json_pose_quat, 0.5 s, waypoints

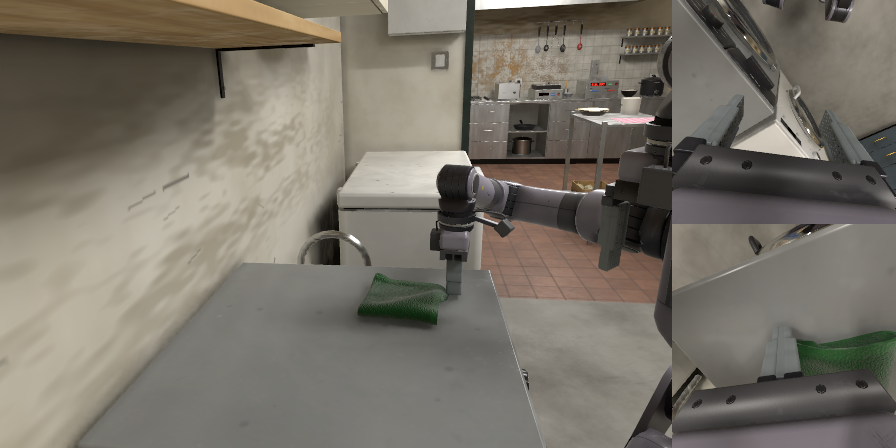R 263 -460 19, 1 1 -100, 80 60 1, 0. L 398 -68 220, 0 0 -100, 0 100 0, 94. Camera 932 122 434, -54 -79 -31, -82 58 -4
{"right": {"position": [0.263, -0.460, 0.019], "rotation": [0.000, 0.445, 0.895, 0.006], "gripper": 0.000}, "left": {"position": [0.398, -0.068, 0.220], "rotation": [0.000, -0.001, 1.000, -0.001], "gripper": 0.094}}

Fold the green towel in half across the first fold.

{"right": {"position": [0.254, -0.469, 0.018], "rotation": [-0.001, 0.445, 0.895, 0.006]}, "left": {"position": [0.397, -0.069, 0.220]}}
